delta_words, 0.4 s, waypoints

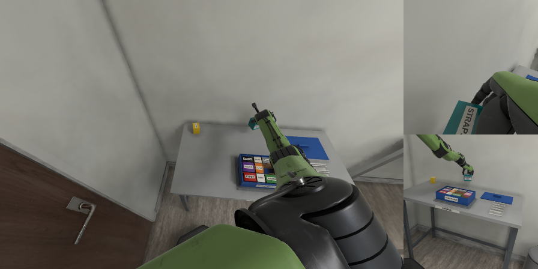R 359 671 640, -18 86 47, 94 0 35, 48, tips 15 3 124, 15 88 125, 7 44 67, -10 41 60. Base. Head -25 52. Camera 826, 0 79 61, 100 0 0

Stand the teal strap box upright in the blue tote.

R right 19 up 4 near 157 tipaway 1 cw 15 close 15t501505500i500494500m500500500r500500500
